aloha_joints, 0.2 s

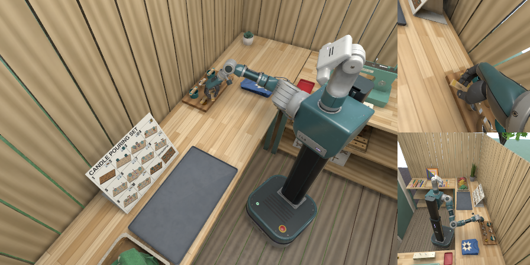R joints -48 23 82 99 70 -72 -27, 72 -645 107, 0 0 -100, 83 -55 0, 15, tips 15 32 124, 24 62 125, 6 62 125, -10 41 61, -22 40 55. Torso joints 697. Base. Camera 771 217 1187, -34 -51 -79, -78 62 -6
[-0.845, 0.408, 1.440, 1.730, 1.218, -1.250, -0.470, 0.15, 0.015, 0.032, 0.124, 0.024, 0.062, 0.125, 0.006, 0.062, 0.125, -0.010, 0.041, 0.061, -0.022, 0.040, 0.055, 0.697, 0.000, 0.000, 0.000]

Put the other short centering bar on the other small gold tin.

[-0.865, 0.401, 1.502, 1.671, 1.161, -1.229, -0.384, 0.00, 0.015, 0.037, 0.123, 0.024, 0.060, 0.125, 0.006, 0.060, 0.125, -0.010, 0.041, 0.061, -0.021, 0.040, 0.055, 0.697, 0.000, 0.000, 0.000]
